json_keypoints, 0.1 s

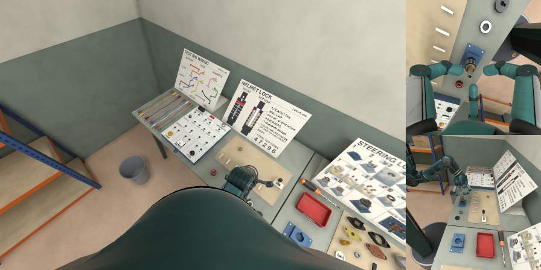R 305 -177 120, 1 0 -100, -64 77 0, 41, tips 0 -29 136, 25 14 136, -25 14 136. Base. Camera 102 -2 833, 57 -1 -82, -2 -100 0
{"arm": {"points": [304.5, -177.1, 239.7, 324.8, -200.5, 119.7, 285.6, -153.5, 119.6], "thumb": [0.0, -29.2, 136.2], "index": [24.8, 14.3, 136.2], "middle": [-25.0, 14.4, 136.5]}, "base": [0.0, 0.0, 0.000]}

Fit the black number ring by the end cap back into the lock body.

{"arm": {"points": [279.7, -205.5, 231.6, 293.3, -232.3, 111.5, 265.4, -178.4, 111.7], "thumb": [0.0, -29.1, 136.2], "index": [24.9, 14.5, 136.1], "middle": [-25.0, 14.6, 136.4]}, "base": [0.1, 0.0, 0.000]}
